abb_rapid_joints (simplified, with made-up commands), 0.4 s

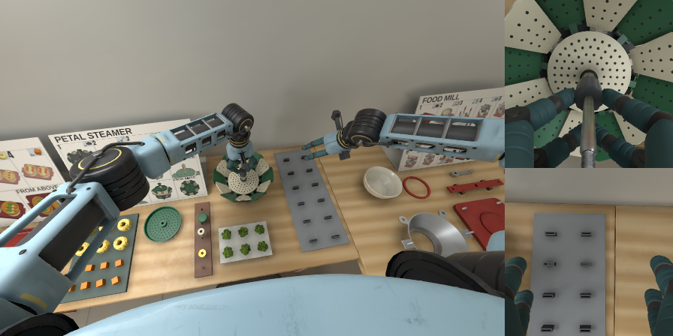R joints 98 72 -123 114 -121 48 -37, 495 -319 174, 42 2 -91, 4 -100 0, 112, tips 18 -66 131, 19 65 131, -19 65 132, -19 -65 131. L joints 68 -1 -88 55 -109 79 152, 510 -32 118, 0 0 -100, -9 100 0, 19, tips 19 17 130, 19 -18 131, -19 -5 127, -19 6 127. Torso joints 839. Base. Head -9 57. Camera 123 -13 705, 53 -8 -84, -15 -99 0
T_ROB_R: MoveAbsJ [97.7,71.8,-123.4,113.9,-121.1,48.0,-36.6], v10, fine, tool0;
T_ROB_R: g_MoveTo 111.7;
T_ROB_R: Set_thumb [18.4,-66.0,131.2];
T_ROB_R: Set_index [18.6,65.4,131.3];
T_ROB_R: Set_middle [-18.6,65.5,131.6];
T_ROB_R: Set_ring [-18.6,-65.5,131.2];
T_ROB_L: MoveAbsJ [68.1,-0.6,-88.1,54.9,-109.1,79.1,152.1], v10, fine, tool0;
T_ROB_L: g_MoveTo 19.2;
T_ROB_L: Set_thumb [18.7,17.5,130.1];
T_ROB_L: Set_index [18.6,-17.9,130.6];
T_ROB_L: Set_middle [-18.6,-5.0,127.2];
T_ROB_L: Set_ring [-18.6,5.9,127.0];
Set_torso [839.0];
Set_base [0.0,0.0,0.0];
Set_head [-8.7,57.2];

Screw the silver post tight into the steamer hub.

T_ROB_R: MoveAbsJ [97.7,71.7,-123.4,113.8,-121.0,48.0,-36.6], v10, fine, tool0;
T_ROB_R: Set_thumb [18.4,-65.6,131.2];
T_ROB_R: Set_index [18.6,66.0,131.7];
T_ROB_R: Set_middle [-18.6,65.9,131.4];
T_ROB_R: Set_ring [-18.6,-65.9,131.6];
T_ROB_L: MoveAbsJ [68.5,-3.0,-89.5,51.7,-107.8,78.2,131.3], v40, fine, tool0;
T_ROB_L: g_MoveTo 4.1;
T_ROB_L: Set_thumb [18.7,0.9,123.3];
T_ROB_L: Set_index [18.6,6.5,119.4];
T_ROB_L: Set_middle [-18.6,8.5,120.0];
T_ROB_L: Set_ring [-18.6,-7.7,119.8];
Set_base [-0.1,0.2,0.0];
Set_head [-8.6,57.2];
